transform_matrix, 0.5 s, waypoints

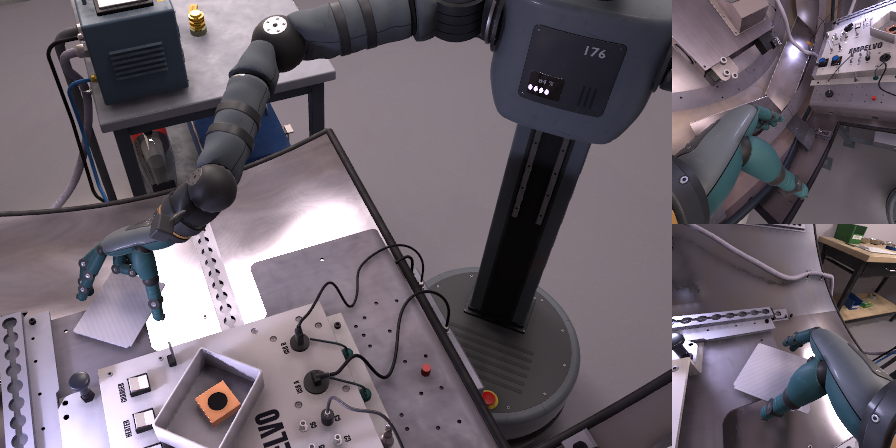R 593 -474 15, 49 1 -87, 12 -99 6, 96, tips 15 -10 124, 24 103 125, 6 103 125, -10 40 65, -21 40 59. L 379 194 325, 0 0 -100, -100 0 0, 96, tips 15 12 123, 21 -106 124, 4 -106 125, -13 -107 122, -28 -104 102. Camera 981 30 830, -60 -27 -76, -41 91 0
right matrix: 0.864 0.125 0.488 0.593 0.138 -0.990 0.009 -0.474 0.485 0.059 -0.873 0.015; gripper: 0.096; thumb: 0.015 -0.010 0.124; index: 0.024 0.103 0.125; middle: 0.006 0.103 0.125; ring: -0.010 0.040 0.065; little: -0.021 0.040 0.059
left matrix: 0.000 -1.000 -0.003 0.379 -1.000 0.000 0.002 0.194 -0.002 0.003 -1.000 0.325; gripper: 0.096; thumb: 0.015 0.012 0.123; index: 0.021 -0.106 0.124; middle: 0.004 -0.106 0.125; ring: -0.013 -0.107 0.122; little: -0.028 -0.104 0.102

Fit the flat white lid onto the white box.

right matrix: 0.869 0.124 0.479 0.594 0.091 -0.992 0.091 -0.474 0.486 -0.036 -0.873 0.008; thumb: 0.015 -0.009 0.124; index: 0.023 0.102 0.125; ring: -0.010 0.040 0.066; little: -0.021 0.039 0.059
left matrix: 0.000 -1.000 -0.002 0.379 -1.000 0.000 0.001 0.194 -0.001 0.002 -1.000 0.325
